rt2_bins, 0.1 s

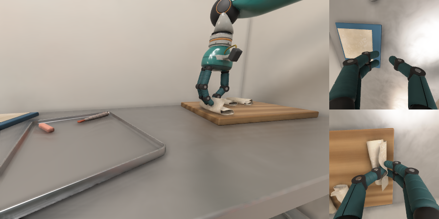R 507 -282 902, 1 8 -100, 9 99 8, 0, tips 0 -4 145, 12 8 146, -12 8 146. L 507 308 936, 19 0 -98, -98 1 -19, 21, tips 0 20 145, 12 -19 146, -12 -18 147. Base. Head -18 12. Camera 183 -29 956, 93 -30 -21, -31 -95 0

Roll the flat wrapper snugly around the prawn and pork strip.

0 128 128 127 129 129 128 255 128 128 128 128 128 128 128 128 128 128 128 128 128 128 128 211 128 128 128 128 128 128 128 128 128 128 128 128 128 128
